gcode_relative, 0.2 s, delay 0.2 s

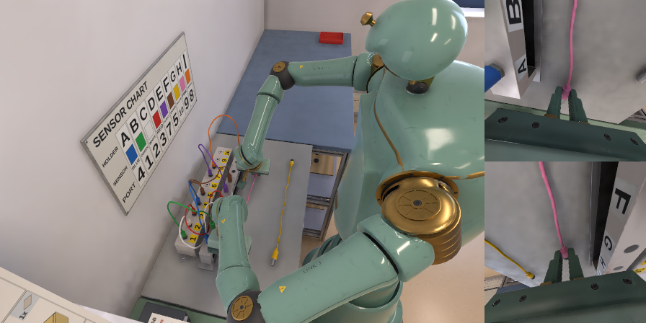R 428 -154 31, 0 -45 -89, 100 0 0, 12. L 426 226 30, 0 31 -95, -100 0 0, 14. Base. Camera 269 549 836, 20 -67 -72, -97 -24 -5

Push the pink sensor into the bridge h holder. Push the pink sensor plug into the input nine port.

T1 G91 G1 X-1.8 Y-2.9 Z5.5 A7.3 B0.2 C0.1 S0.4
T2 G91 G1 X-3.1 Y-8.2 Z5.5 A-7.3 B-0.2 C0.1 S0.4
